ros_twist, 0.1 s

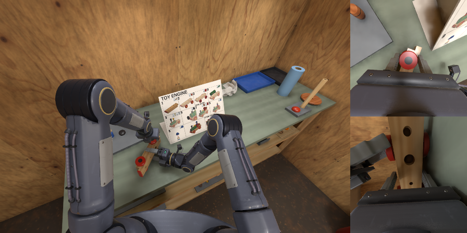R 448 181 48, 25 95 -17, -5 -17 -98, 66. L 521 178 88, 34 -4 -94, 1 -100 5, 51. Base. Camera 52 7 770, 69 6 -72, 9 -100 0

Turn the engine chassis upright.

right_twist: {linear: {x: 0.003, y: 0.001, z: -0.002}, angular: {x: 0.00, y: 0.00, z: 0.00}}
right_gripper: {position: 0.066}
left_twist: {linear: {x: 0.001, y: 0.002, z: 0.029}, angular: {x: 0.00, y: 0.00, z: 0.00}}
left_gripper: {position: 0.041}
cmd_vel: {linear: {x: 0.000, y: 0.000}, angular: {z: 0.00}}
